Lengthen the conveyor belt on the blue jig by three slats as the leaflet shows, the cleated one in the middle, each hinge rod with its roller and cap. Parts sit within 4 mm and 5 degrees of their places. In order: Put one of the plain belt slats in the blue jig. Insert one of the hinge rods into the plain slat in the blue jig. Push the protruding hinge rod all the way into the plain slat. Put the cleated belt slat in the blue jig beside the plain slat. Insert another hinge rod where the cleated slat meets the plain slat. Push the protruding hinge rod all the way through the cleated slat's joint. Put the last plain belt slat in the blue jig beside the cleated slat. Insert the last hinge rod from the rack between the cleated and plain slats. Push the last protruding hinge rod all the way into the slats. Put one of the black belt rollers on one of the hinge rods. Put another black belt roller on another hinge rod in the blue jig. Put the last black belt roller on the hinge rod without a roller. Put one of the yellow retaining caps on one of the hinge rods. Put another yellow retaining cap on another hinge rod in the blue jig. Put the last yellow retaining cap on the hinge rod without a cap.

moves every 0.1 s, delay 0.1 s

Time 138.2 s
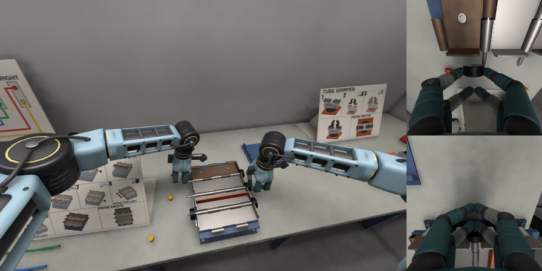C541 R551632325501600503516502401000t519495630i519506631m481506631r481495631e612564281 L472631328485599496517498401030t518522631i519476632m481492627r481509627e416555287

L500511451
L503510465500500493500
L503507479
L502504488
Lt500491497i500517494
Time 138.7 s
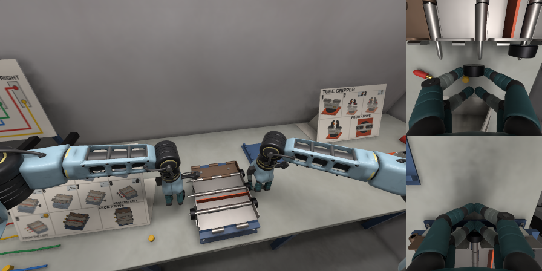C541 R551632325501600503516502401000t519495630i519506631m481506630r481495631e612564281 L472635313498600498516498401030t518522631i519476632m481492627r481509627e407557283

hold
hold
hold
Lt500489497i500519493m500502499r500498499
L501499498500499499500t500484495i500525490m500508496r500492497
L503498496m500508496
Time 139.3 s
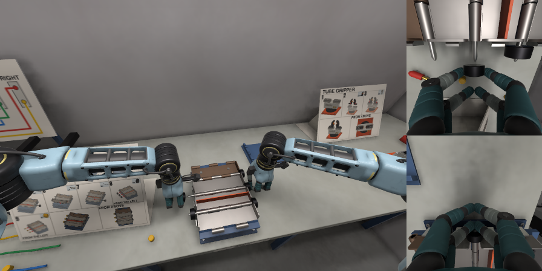C541 R551632325501600503516502401000t519495630i519506631m481506630r481495631e612564281 L472635312498600497516498401029t518522631i519477631m481493627r481507626e407557283

L505498496r500493497
L506498497
L507498498
L507499499
L507499500
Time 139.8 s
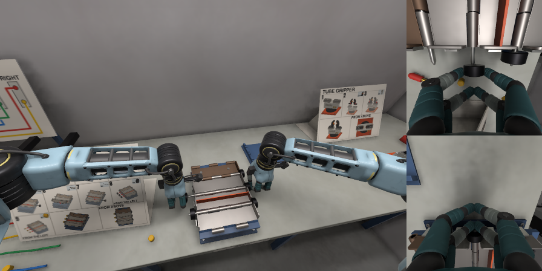C541 R551632325501600503516502401000t519495630i519506631m481506630r481495631e612564281 L475635312499600497517497402029t518522631i519477631m481494626r481506626e408557284

L507500500
L508500500
L508500499
L507500499
L507500500
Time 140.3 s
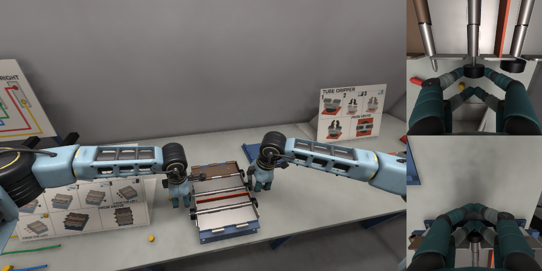C541 R551632325501600503516502401000t519495630i519506631m481506630r481495631e612564281 L478635312499600497517497402029t518522631i519477631m481494626r481506626e411557285

L506500500
L505500500
hold
hold
hold
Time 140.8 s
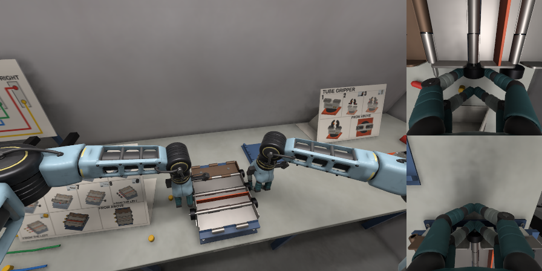C541 R551632325501600503516502401000t519495630i519506631m481506630r481495631e612564281 L480635313499600497517497402029t518522631i519477631m481494626r481506626e413558286

hold
L498500498t500491497i500515495m500503498r500497498
Lt500499500i500501500m500501500r500499500
L497499498t500502500i500498500m500498500r500502500
L497497498t500504500i500497500m500496500r500504500
R500499499 L495492498t500507500i500494500m500488502r500512502
R502499499 L493486498t500505499i500494499m500485503r500515503
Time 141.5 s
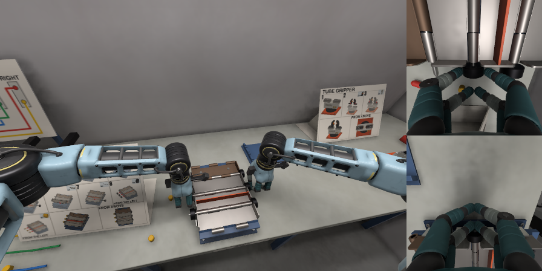C541 R551632325501600503516502401000t519495630i519506631m481506630r481495631e612564281 L480635312499600497517497402038t518526631i519472631m481489627r481511627e412557285

R504499500 L492482498501501500500t500502500i500497500m500486504r500514504
R505499500 L491480497i500502500m500490503r500510503
R505499500 L493483498t500499500r500507502
R504500499 L496488498m500496501
hold
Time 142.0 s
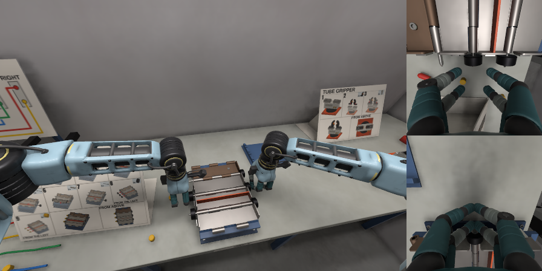C541 R553632326501600503516502401000t519495630i519506631m481506630r481495631e613564280 L477628312499600498516498401040t518528631i519471631m481474631r481526631e410554284

hold
Lr500501500
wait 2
R499487500 L491488498500496500500t500502500i500499500m500498500r500502500
R499474500 L483476499501492500500
R499460500 L470457498501486500500
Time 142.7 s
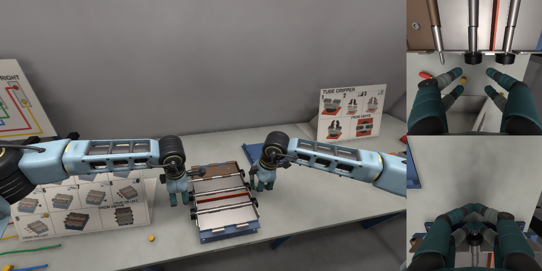C541 R553631326501600503516502401000t519495630i519506631m481506630r481495631e613563280 L476626312499600498518498402041t518529631i519472631m481472631r481528631e407553283

R498453499 L460443498501482500500
R499458499 L452432498501479500500
R499467498 L449427498501477500500e466467467
R500480498 L448425498501476500500e469468465
L447425498502475500500e472472464
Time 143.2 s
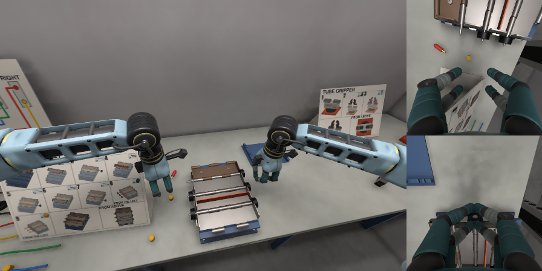C541 R553616326501600503516503401000t519495630i519506631m481506630r481495631e614560279 L461604312500600500541500409042t518530631i519471631m481471631r481529631e394542272

R500496499 L445428497502471500500
L441434498502466500500
L436448500503456499500
L430463503504446498500
L428478505504439497500
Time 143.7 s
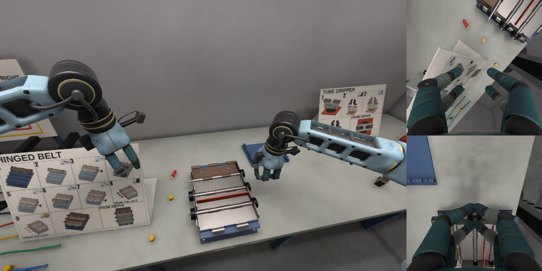C541 R553615326501600503516502401000t519495630i519506631m481506630r481495631e614560280 L440579312501600504576502435042t518530631i519471631m481471631r481529631e384537257

L429489507505435496500e480507466
L433496508505434495500e483508469
L439499509506433494500e487507474
L452499511506434493500e492505483
L467499513506435493500e496502491
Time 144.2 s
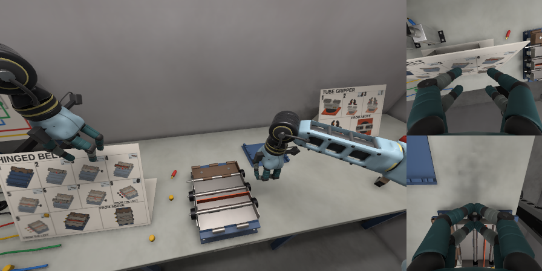C541 R553615326501600503516502401000t519495630i519506631m481506630r481495631e614560280 L416576315502599511599497514043t518530631i519471631m481471631r481529631e378540246

L483500514506442493500
L495500514505449494500
L501500511504462495500
L503500508503473496500
L503500505503484497500
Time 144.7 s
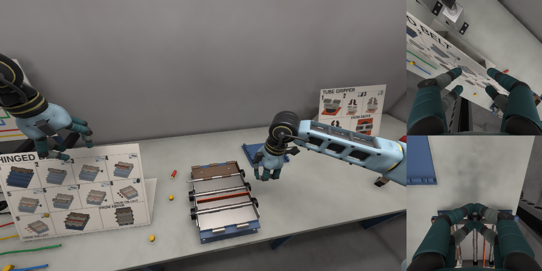C541 R553615326501600503516502401000t519495630i519506631m481506630r481495631e614560280 L411576322500598518566486574043t518530631i519471631m481471631r481529631e378539246

hold
hold
L500499499500499500500
hold
hold
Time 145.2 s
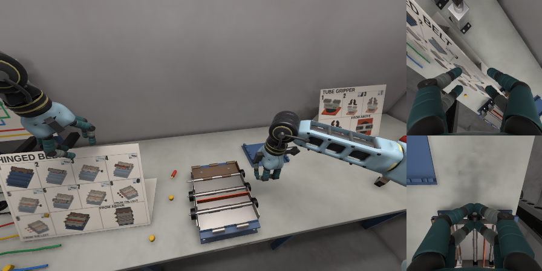C541 R553615326501600503516502401000t519495630i519506631m481506630r481495631e614560280 L412576323500598520558484580043t518530631i519471631m481471631r481529631e378539247

hold
hold
hold
R501499499 L501500499
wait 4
B499503500
B497514500
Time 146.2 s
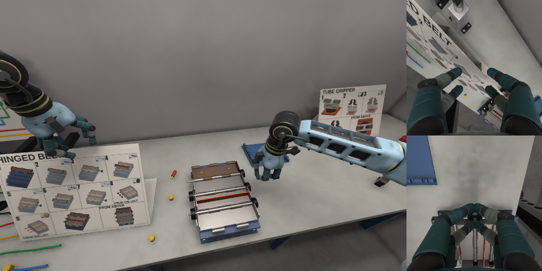C541 R553615326501600503516502401000t519495630i519506631m481506630r481495631e614560279 L412576323500598520558484580043t518530631i519471631m481471631r481529631e378539247

B494528500
R496498498 B490542500
B488552500
B486558500
B486559500
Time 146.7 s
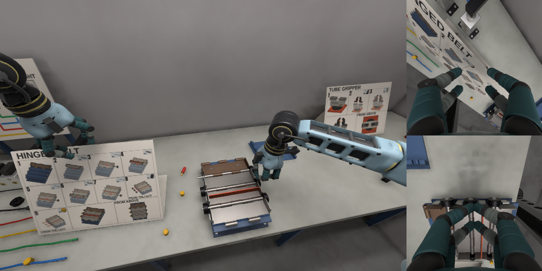C541 R553615326501600503517502401000t519495630i519506631m481506630r481495631e611560278 L411576323500598520558484580043t518530631i519471631m481471631r481529631e374539245

B487555500
B490546500
B492534500
B495520500
R504501500
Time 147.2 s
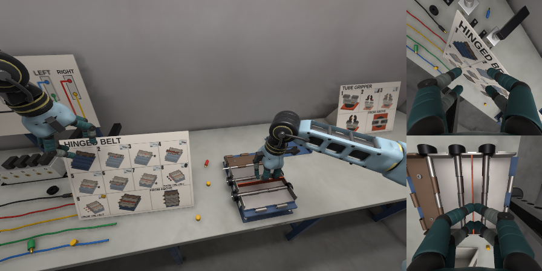C541 R554615326501600503517502401000t519495630i519506631m481506630r481495631e615560280 L413576323500598520558484580043t518530631i519471631m481471631r481529631e379539248

hold
hold
hold
hold
hold
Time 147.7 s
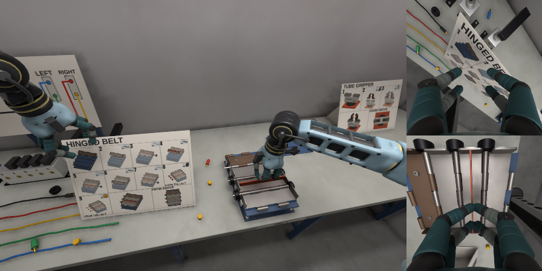C541 R553615326501600502516502401000t519495630i519506631m481506630r481495631e613560279 L412576323500598520558484580043t518530631i519471631m481471631r481529631e377539247

hold
hold
hold
R500499499 L490499501501490498500
R498497499 L476499502503478496500
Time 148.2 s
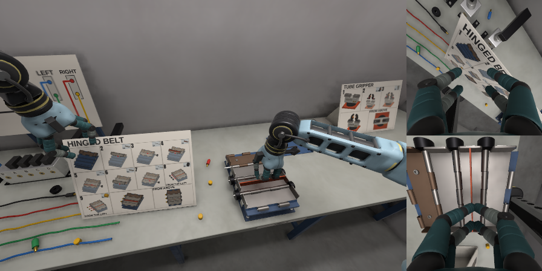C541 R553615326501600503516502401000t519495630i519506631m481506630r481495631e614560279 L412576323500598520558484580043t518530631i519471631m481471631r481529631e378539247

L458499505505461492500
L445499507506447489500
L435500508507438487500
L431500509508433485500
L429500508508432484500
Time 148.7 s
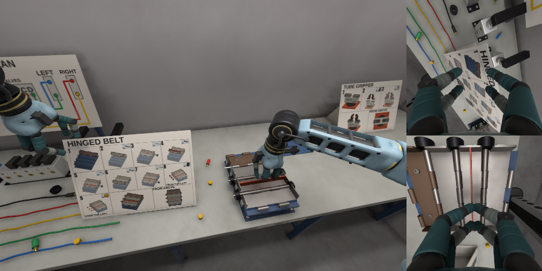C541 R553614326501600503517502401000t519495630i519506631m481506630r481495631e614560280 L395575327499597525503475597043t518530631i519471631m481471631r481529631e376542242

L429500508509431483500e497503492
L428500509509432482500
L427502510509432481500
L428511509509433480500
L432524507509436481500
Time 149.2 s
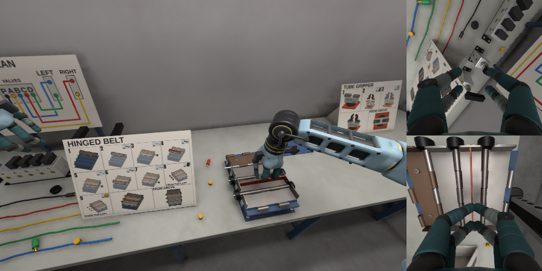C541 R553614326501600503516502401000t519495630i519506631m481506630r481495631e614560280 L367575333496594533422476558043t518530631i519471631m481471631r481529631e375544241

L444547505508447484500
L458568503506460488500
L472583502504473492500
L480590501503481494500
L485593501503485496500e501521506
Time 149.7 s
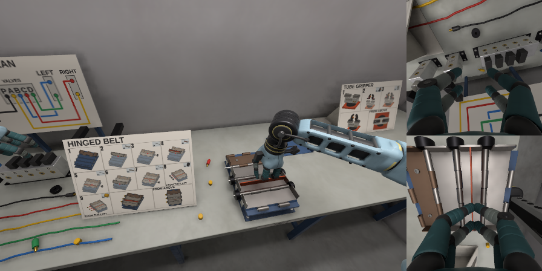C541 R553614326501600503516502401000t519495630i519506631m481506630r481495631e614560280 L347596335493593537400492501043t518530631i519471631m481471631r481529631e374551241

L488593501503487496500
L490586501503489497500
L493576501502491497500
L495557500
L498540499501496500500
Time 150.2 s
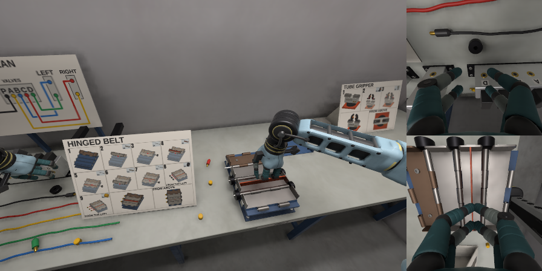C541 R553614326501600503516502401000t519495630i519506631m481506630r481495631e614560280 L342629336492592538401498485043t518530631i519471631m481471631r481529631e376559246

L500524499
L501514498
hold
hold
hold
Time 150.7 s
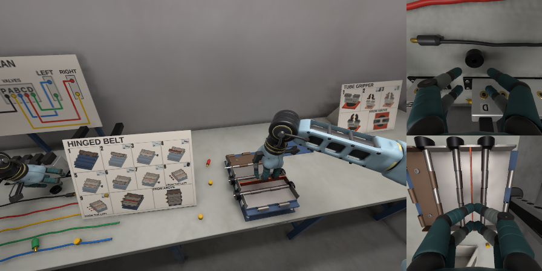C541 R553614326501600503516502401000t519495630i519506631m481506630r481495631e614560280 L341638336491592538402498482043t518530631i519471631m481471631r481529631e376561247

hold
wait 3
L502499499
hold
hold
hold
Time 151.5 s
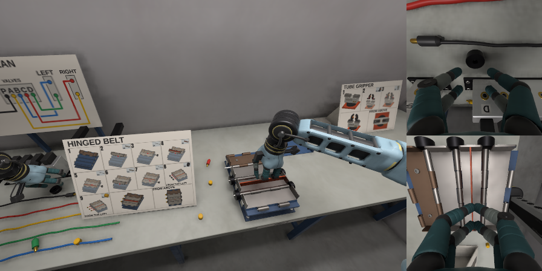C541 R553614326501600503516502401000t519495630i519506631m481506630r481495631e614560280 L341638336491592538402498482043t518530631i519471631m481471631r481529631e376561247

L501504498
L501509496501500499500
L501513496
L501513496
L501511498
L501507499t500494500i500506500m500506500r500494500
